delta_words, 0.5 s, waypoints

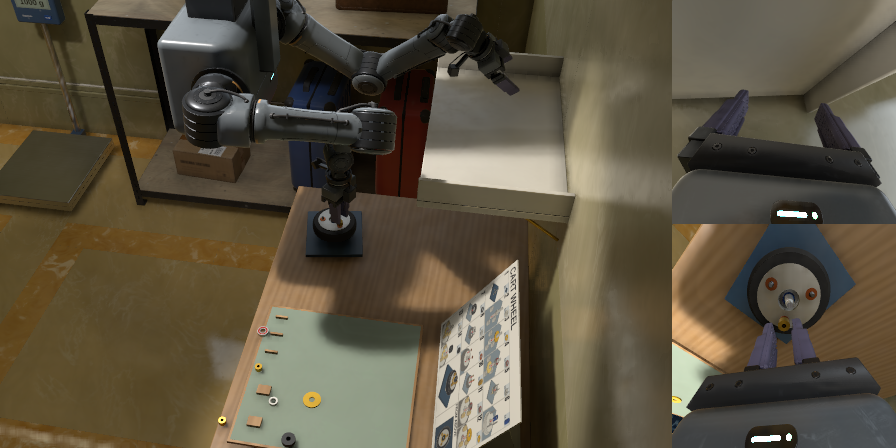R -12 1353 1461, 0 100 0, 61 0 79, 25. L 425 996 1599, 65 71 27, -5 -31 95, 94. Base. Camera 1459, -1 69 73, 100 2 0

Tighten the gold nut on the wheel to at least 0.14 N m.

R down 15 ccw 22 L away 1 B500500500
